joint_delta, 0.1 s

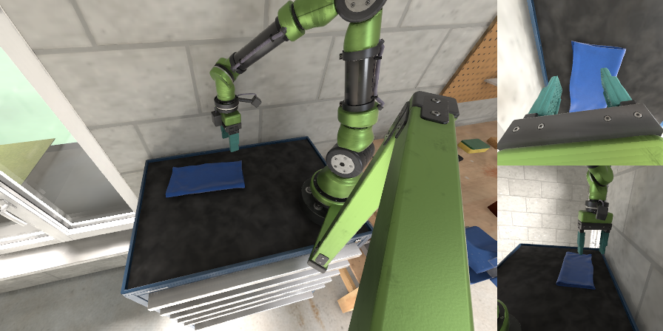R joints 10 12 17 116 -21 61 -65, 350 28 130, 1 0 -100, -84 55 -1, 65. Camera 23 432 547, 37 -59 -72, -85 -53 0

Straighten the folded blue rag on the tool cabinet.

R480491501464490556555506
